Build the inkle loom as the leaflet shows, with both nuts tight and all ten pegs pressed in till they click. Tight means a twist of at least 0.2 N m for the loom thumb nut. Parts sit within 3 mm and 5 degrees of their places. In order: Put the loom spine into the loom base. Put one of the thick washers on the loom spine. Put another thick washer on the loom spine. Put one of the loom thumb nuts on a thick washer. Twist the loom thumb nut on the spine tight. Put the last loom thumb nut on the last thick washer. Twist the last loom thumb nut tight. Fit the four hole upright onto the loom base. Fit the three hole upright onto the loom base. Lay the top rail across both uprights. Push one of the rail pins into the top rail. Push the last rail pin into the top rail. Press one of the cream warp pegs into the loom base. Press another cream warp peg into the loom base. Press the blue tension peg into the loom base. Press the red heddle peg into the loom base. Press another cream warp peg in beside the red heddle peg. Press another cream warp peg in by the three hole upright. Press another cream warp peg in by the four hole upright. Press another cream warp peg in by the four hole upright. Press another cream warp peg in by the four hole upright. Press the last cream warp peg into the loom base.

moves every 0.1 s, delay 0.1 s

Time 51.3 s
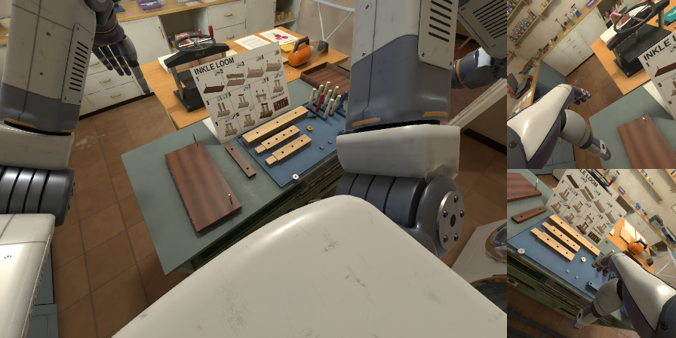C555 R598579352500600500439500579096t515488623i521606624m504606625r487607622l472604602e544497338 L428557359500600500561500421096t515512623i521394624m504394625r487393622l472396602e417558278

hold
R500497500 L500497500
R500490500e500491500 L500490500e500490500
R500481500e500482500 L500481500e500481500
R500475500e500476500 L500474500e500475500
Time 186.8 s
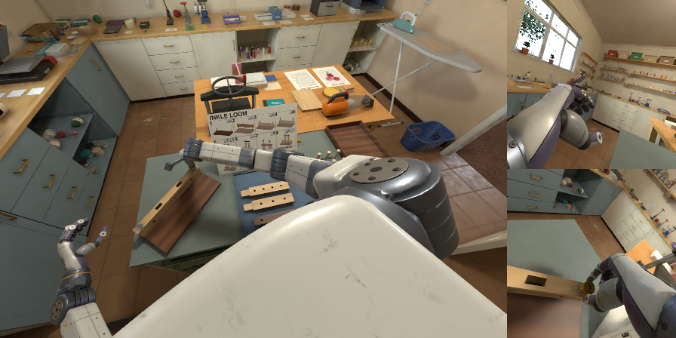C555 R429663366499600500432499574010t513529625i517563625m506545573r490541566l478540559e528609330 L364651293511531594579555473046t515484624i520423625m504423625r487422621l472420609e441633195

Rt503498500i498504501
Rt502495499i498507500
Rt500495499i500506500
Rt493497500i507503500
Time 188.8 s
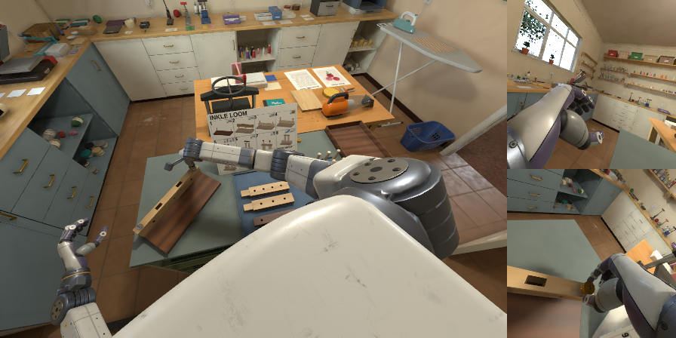C555 R429663366499600500432499574011t513528625i516564625m506545573r490541566l478540559e528609330 L364651293511531594579555473046t515484624i520423625m504423625r487422621l472420609e441633195

Rt503496499i499505500m500500501
Ri499506500
Rt496497500i504504500
Rt488501500i511500500
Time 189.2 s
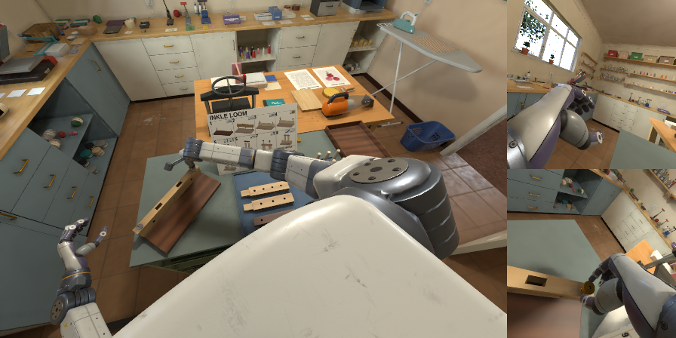C555 R429663366499600500432499574016t517525625i515568625m506545574r490541566l478540559e527609330 L364651293511531594579555473046t515484624i520423625m504423625r487422621l472420609e440633195

Rt483505500i516495500
Rt485508500i514492500
Rt493509500i506491500
Rt503511500i498490499
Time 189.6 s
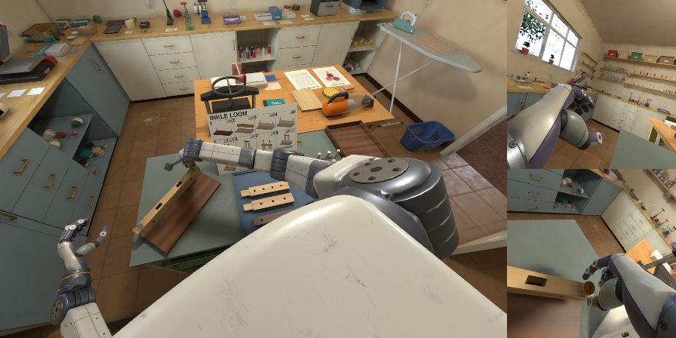C555 R429663366499600500432499574011t499529625i532564626m506545574r490541566l478540559e527609330 L364651293511531594579555473046t515484624i520423625m504423625r487422621l472420609e441633195

Rt509513499i493488497
Rt511508500
Ri495493498
Rt511506499i495493497
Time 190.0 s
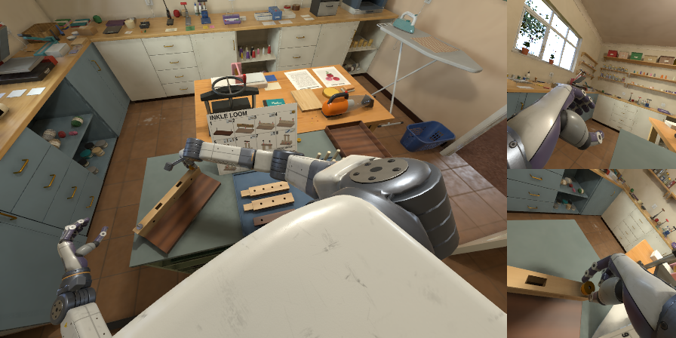C555 R429663366499600500432499574002t501534625i529559625m506545574r490541566l478540559e527609330 L364651293511531594579555473046t515484624i520423625m504423625r487422621l472420609e441633196

Rt511506499i494493497
Rt511507498i493493497
Rt512507498i493493497
Rt511509497i493492497
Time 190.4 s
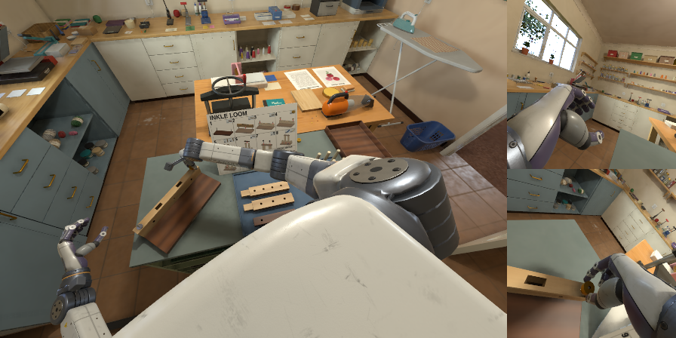C555 R429663366499600500432499574007t507531625i524562626m506545574r490541566l478540559e528609330 L364651293511531594579555473046t515484624i520423625m504423625r487422621l472420609e441633195

Rt511510497i494491497
hold
Rt505499500i497502500
Rt503497500i498504500
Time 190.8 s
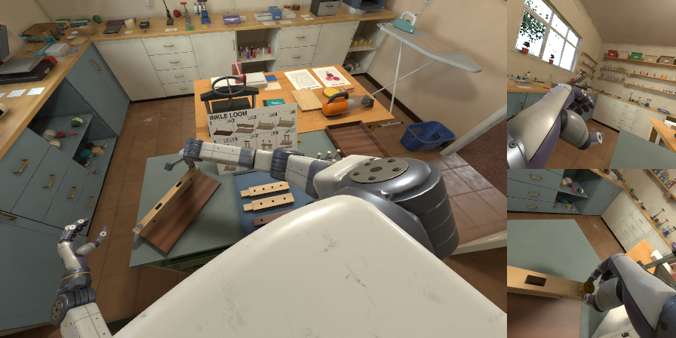C555 R429663366499600500432499574010t514529625i516564626m506545574r490541566l478540559e528609330 L364651293511531594579555473046t515484624i520423625m504423625r487422621l472420609e441633195

Rt502495500i498506500
Rt498496500i501505500
Rt491499500i508502500
Rt485504500i515497500
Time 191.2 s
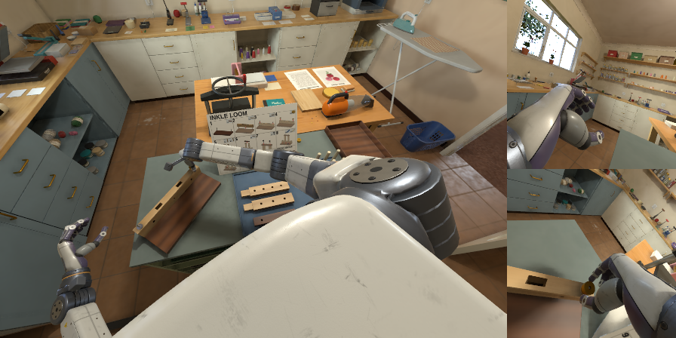C555 R429663366499600500432499574017t516524625i515569626m506545574r490541566l478540559e528609330 L364651293511531594579555473046t515484624i520423625m504423625r487422621l472420609e441633196

Rt484508500i516492500
Rt490509499i510491499
Rt499510499i501490499
R500501500t507512499i495489498
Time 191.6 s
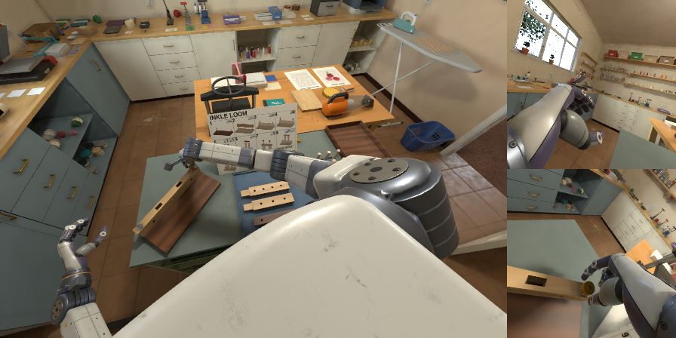C555 R429663366499600500432499574007t499531625i533562625m506545574r490541566l478540559e527609330 L364651293511531594579555473046t515484624i520423625m504423625r487422621l472420609e441633195

Rt509511499i493489497
Rt510506500i495493498
Ri495494498
Rt510505499i494495497
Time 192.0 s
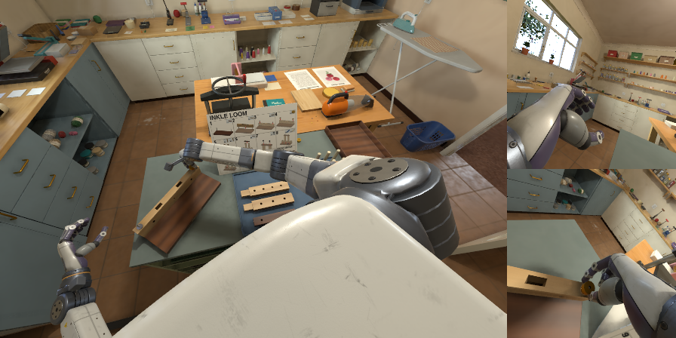C555 R429663366499600500432499574001t502535625i529558625m506545574r490541566l478540559e527609330 L364651293511531594579555473046t515484624i520423625m504423625r487422621l472420609e440633196

Rt511505498i493495497
Rt512506498i493494497
R500500500t512507497i493493497
Rt512509497i494492497
